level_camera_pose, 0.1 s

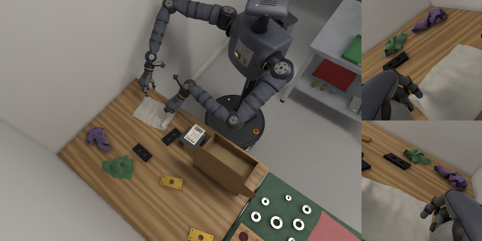R -257 1294 849, 12 95 -28, -55 -17 -82, 36, tips 15 12 124, 15 82 125, 7 44 74, -10 41 66, -22 40 59. L -122 1293 728, -15 98 10, 77 5 63, 36, tips 15 -11 125, 15 -82 125, 7 -43 74, -10 -40 66, -21 -39 60. Base. Camera 1386, -4 89 44, 100 5 0
R436824462512595472445483418036t500500500i500500500m500500500r500500500l500500500 L469823432485598510577505563036t500500500i500500500m500500500r500500500l500500500 B500500500

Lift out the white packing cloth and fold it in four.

R436823461513595472446483417036 L470823431485598510577505564036 B500500489
